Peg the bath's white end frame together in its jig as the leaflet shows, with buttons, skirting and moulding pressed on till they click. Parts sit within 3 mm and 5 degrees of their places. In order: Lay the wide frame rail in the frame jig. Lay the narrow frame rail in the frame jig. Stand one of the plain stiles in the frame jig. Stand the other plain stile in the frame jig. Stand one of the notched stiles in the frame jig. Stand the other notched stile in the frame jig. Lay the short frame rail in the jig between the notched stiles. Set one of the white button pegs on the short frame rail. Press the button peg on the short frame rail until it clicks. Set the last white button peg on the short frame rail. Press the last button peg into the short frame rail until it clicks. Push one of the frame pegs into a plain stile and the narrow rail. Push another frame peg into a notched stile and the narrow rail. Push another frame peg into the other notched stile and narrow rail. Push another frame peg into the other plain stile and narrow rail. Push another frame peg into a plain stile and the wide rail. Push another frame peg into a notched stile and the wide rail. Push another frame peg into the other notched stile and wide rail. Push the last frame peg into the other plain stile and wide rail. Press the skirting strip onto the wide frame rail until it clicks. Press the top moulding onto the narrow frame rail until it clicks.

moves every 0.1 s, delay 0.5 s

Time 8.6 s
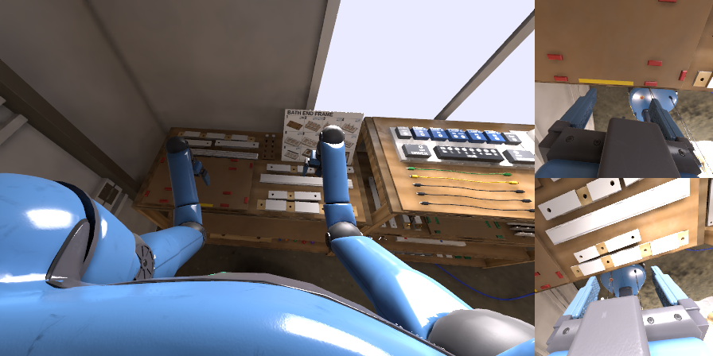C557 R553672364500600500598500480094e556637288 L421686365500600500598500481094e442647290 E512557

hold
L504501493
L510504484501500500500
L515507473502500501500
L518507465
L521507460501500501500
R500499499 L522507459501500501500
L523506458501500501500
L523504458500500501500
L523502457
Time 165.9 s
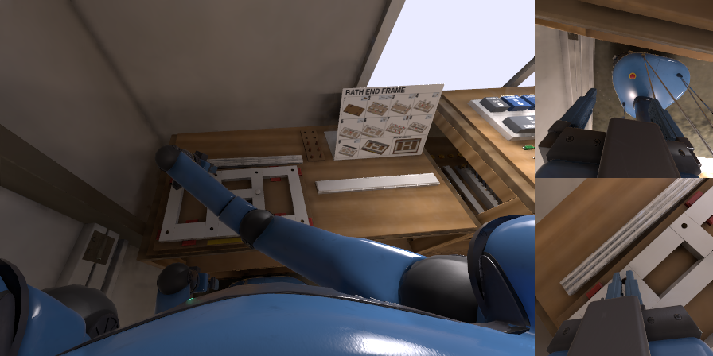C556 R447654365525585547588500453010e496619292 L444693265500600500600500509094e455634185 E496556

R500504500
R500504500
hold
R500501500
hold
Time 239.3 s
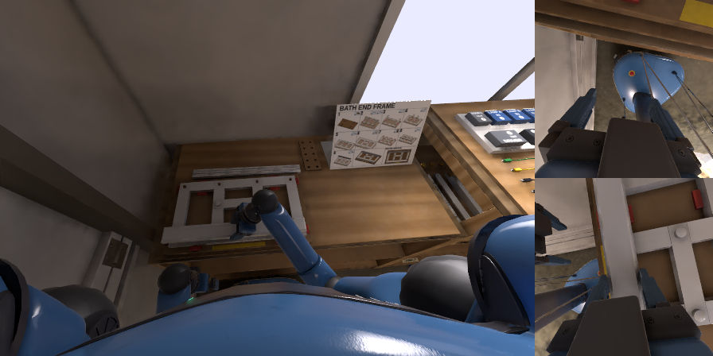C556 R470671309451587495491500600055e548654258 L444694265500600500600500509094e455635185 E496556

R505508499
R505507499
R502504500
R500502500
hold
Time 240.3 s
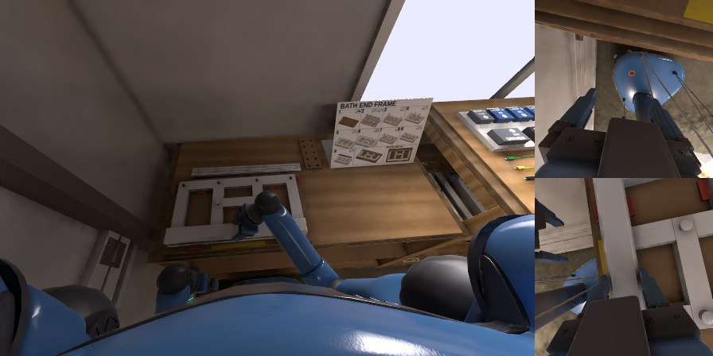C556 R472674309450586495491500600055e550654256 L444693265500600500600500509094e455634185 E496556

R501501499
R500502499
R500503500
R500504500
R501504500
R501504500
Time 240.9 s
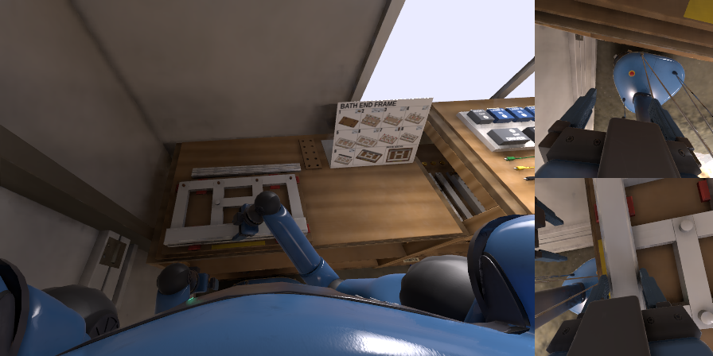C556 R472674309450587496490499600055e550654256 L444693265500600500600500509094e455634185 E496556

hold
hold
R500503500
R500504500
R500505500
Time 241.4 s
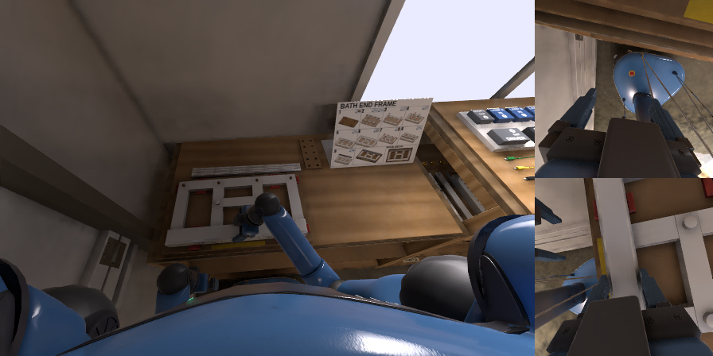C556 R472677309450587495490500600055e550654255 L444693265500600500600500509094e455634185 E496556

hold
R500502500 L500500501
R500499500
R500497500
R500495500 L500499500
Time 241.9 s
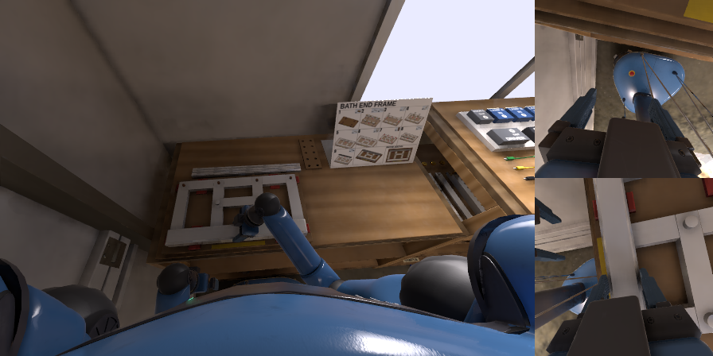C556 R472677309450586495490500600055e550654255 L444693265500600500600500509094e455634186 E496556

hold
hold
hold
R501496500
R501497500501500500514
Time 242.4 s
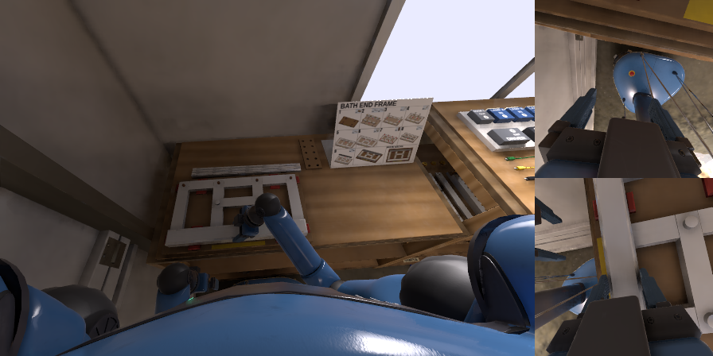C556 R472677308450586495490500600055e551654255 L444693265500600500600500508094e455634185 E496556

R500497500501500500513
hold
R501498499
hold
hold
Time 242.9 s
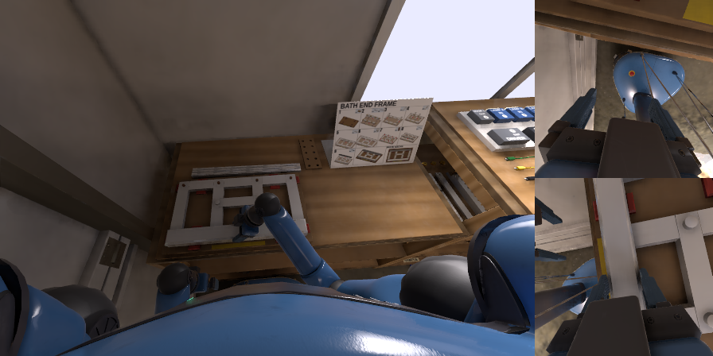C556 R472676309450586495490500600055e551654255 L444693265500600500600500509094e455634185 E496556

hold
hold
hold
hold
R501487501
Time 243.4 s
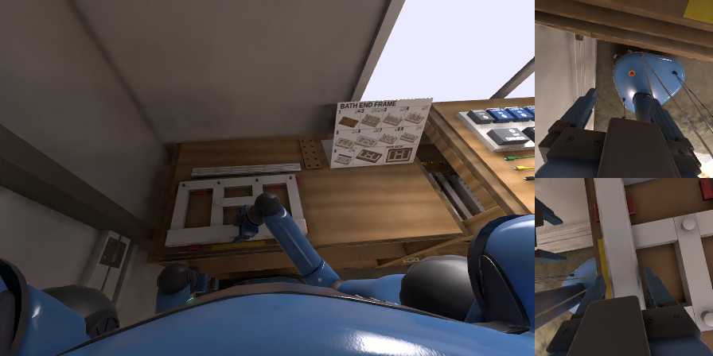C556 R472675309450586496490499600068e551654255 L444693265500600500600500509094e455634185 E496556

R501476505
R502476521500500498500
R504483538499500496486
R503491548499500495500
R501498551500500495500
R500501551501500496500
R501503550501501496500
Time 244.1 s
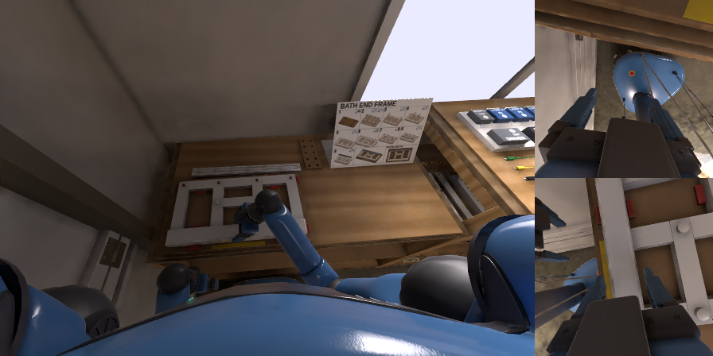C556 R472669311450587496490499600068e547653260 L444693265500600500600500509094e455634186 E496556

R501504549501501496500
R501505549501501496500
R501506550501501495500
R501507551501501495500
R500507552502501496500
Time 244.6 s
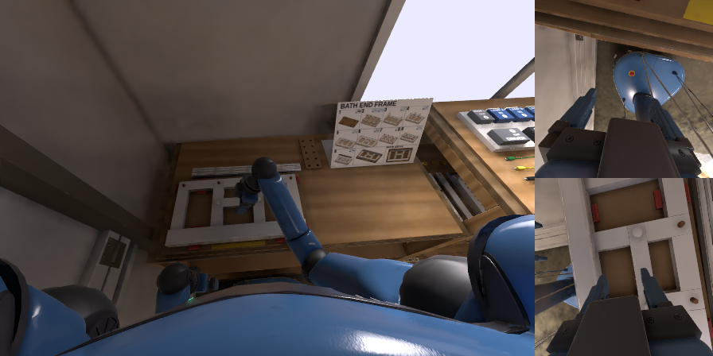C556 R473666337457590495490501600054e536647281 L444693265500600500600500509094e455634185 E496556

R500507550502501496500
R501508545501501496500
R501509539501501496500
R500510530502501496500
R500510521502500496500
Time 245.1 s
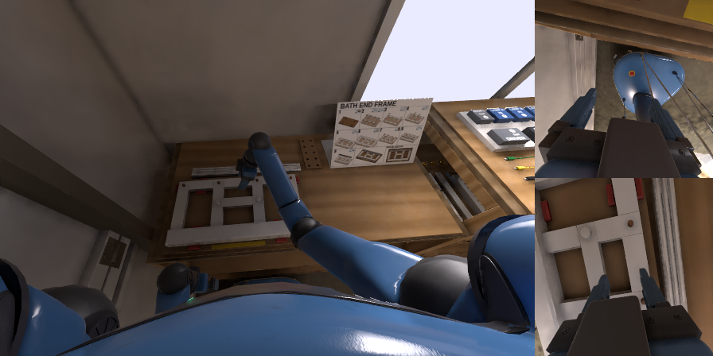C556 R473670365465594496492501600054e529634301 L444693265500600500600500509094e455634185 E496556

R500506510
R500502503
hold
hold
R500508500500501499500
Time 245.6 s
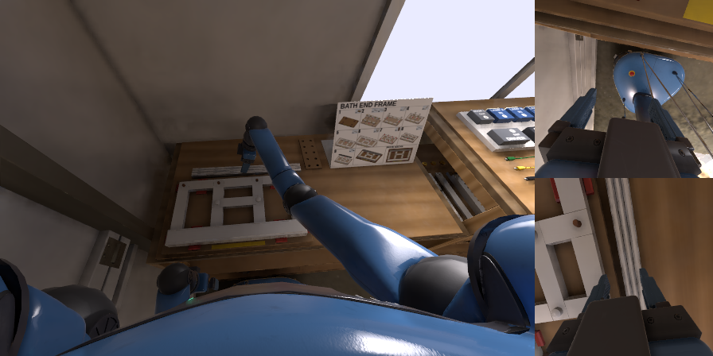C556 R474675386472596497492501600054e524618316 L444693265500600500600500509094e455634185 E496556

R500516501
R500516502
R500512501
R500510500
R500509500
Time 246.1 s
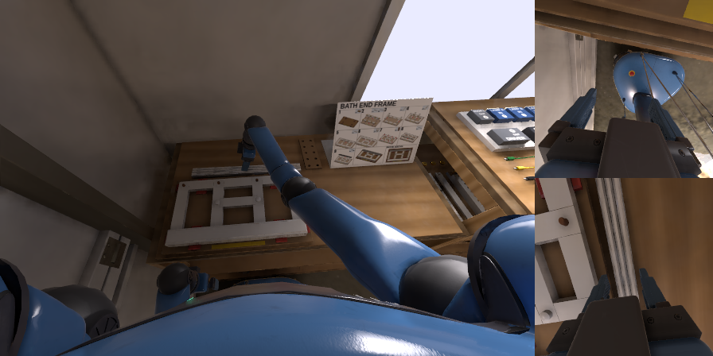C556 R474676388474596498492500600054e523617317 L444693265500600500600500509094e455634186 E496556

R500509500
R500508500501500500460
R500506500501500500460
R500503500500500500460
R500500500500500500460
